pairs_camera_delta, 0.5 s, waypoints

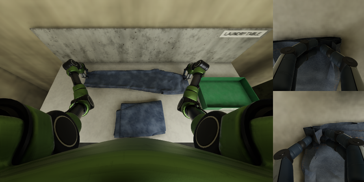R 483 -146 917, 0 45 89, 2 89 -45, 28, tips 0 -23 146, 12 22 146, -12 22 146. L -497 -154 923, 0 45 89, 4 -89 45, 5, tips 0 12 145, 12 -10 146, -12 -10 146. Base. Head 0 63. Camera 775, 0 -45 -89

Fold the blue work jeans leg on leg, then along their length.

R: position x=+0 y=+3 z=+0 rotation rx=+0.0 ry=+0.0 rz=+0.0 grip=+9 thumb thumb_x=+0 thumb_y=-4 thumb_z=+0 index index_x=+0 index_y=+7 index_z=+2 middle middle_x=+0 middle_y=+5 middle_z=+1 | L: position x=+1 y=-3 z=+5 rotation rx=-0.1 ry=+0.1 rz=+0.0 grip=+18 thumb thumb_x=+0 thumb_y=+9 thumb_z=+1 index index_x=+0 index_y=-11 index_z=+2 middle middle_x=+0 middle_y=-10 middle_z=+1 | base forward=+0 left=+0 turn_left=+0.0
